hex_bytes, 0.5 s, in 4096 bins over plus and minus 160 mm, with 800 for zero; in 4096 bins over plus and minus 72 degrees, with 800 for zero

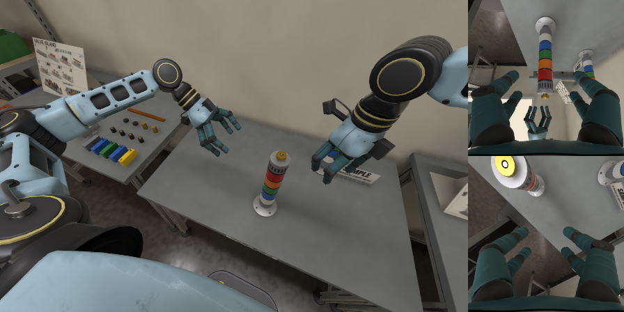R 226 329 232, -1 100 0, 90 1 43, 50, tips 19 -33 131, 19 33 131, -19 33 131, -19 -33 131. L -21 372 366, 65 72 -26, 37 0 93, 80, tips 19 48 131, 19 -48 131, -19 -48 131, -19 48 131. Base. Camera 708, 0 78 63, 100 0 0

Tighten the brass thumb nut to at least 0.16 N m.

587A098AF7F97F95D38BB8008008008008008008008008008008008007FD80080280080080048B800800800800800800800800800800800800800800800
